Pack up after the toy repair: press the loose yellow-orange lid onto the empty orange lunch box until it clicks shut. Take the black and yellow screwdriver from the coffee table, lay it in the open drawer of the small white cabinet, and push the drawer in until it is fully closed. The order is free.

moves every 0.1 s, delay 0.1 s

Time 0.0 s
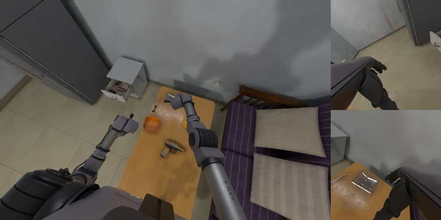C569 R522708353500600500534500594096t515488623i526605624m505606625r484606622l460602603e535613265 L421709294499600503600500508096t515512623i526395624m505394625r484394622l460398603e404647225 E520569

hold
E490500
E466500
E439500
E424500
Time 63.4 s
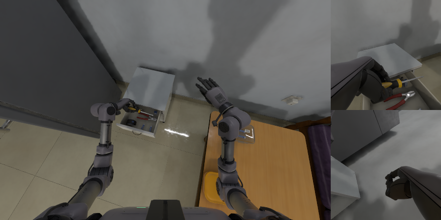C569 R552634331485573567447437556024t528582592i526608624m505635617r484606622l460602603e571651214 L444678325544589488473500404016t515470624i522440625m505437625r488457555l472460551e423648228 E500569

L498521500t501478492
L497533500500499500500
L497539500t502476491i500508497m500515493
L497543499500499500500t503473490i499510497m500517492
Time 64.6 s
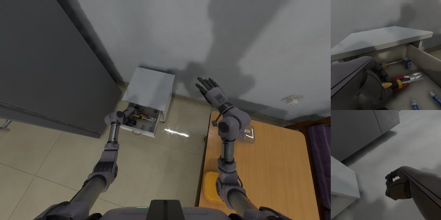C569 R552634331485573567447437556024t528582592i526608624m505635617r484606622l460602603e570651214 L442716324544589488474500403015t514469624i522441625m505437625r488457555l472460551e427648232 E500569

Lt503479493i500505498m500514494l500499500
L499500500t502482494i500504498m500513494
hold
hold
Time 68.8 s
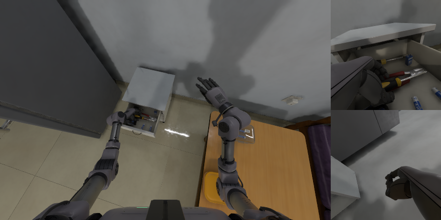C569 R552634331485573567447437556024t528582592i526608624m505635617r484606622l460602603e571651214 L442721325544589488474500403039t515480625i523426626m505426625r489460566l473462560e428648235 E500569

L500449499
L499439497500499499500
L498443491500497498500
L496455474500493494500
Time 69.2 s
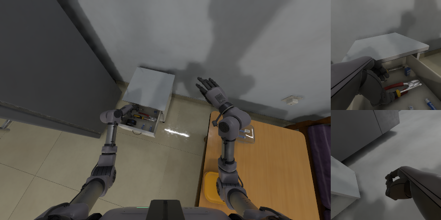C569 R552634331485573567447437556024t528582592i526608624m505635617r484606622l460602603e571651214 L442700324544589489476500403039t515480625i523426626m505426625r489460566l473462560e426649227 E500569

L494470455500488490500
L494488441499485486500
L493498435499483485500
L493503435500482484500
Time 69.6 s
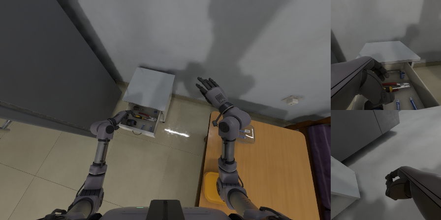C569 R552634331485573567447437556024t528582592i526608624m505635617r484606622l460602603e571651214 L440689306557582498493502400039t515480625i523426626m505426625r489460566l473462560e416648205 E500569

L494505436501482485500
L494513440500483485500
L495524446500484486500
L497540467500489491500
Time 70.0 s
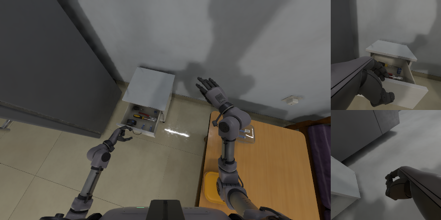C569 R552634331485573567447437556024t528582592i526608624m505635617r484606622l460602603e571651214 L438692281571569514518501402039t515480625i523426626m505426625r489460566l473462560e406636175 E500569

L500552488500494495500
L502547503
L501534507
L499519503
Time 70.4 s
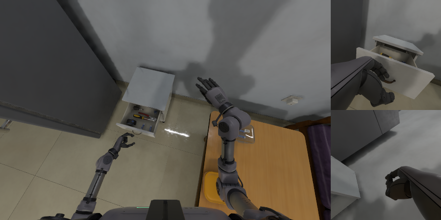C569 R552634331485573567447437556024t528582592i526608624m505635617r484606622l460602603e571651214 L438710276574564521527501404039t515480625i523426626m505426625r489460566l473462560e410637172 E500569

L499507499
hold
hold
hold
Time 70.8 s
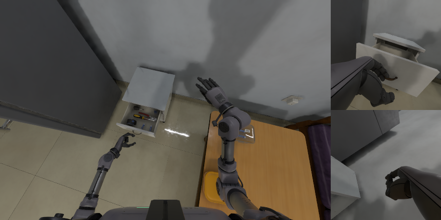C569 R552634331485573567447437556024t528582592i526608624m505635617r484606622l460602603e571651214 L438713277574564520526500404039t515480625i523426626m505426625r489460566l473462560e412639175 E500569

hold
L499500500
hold
hold
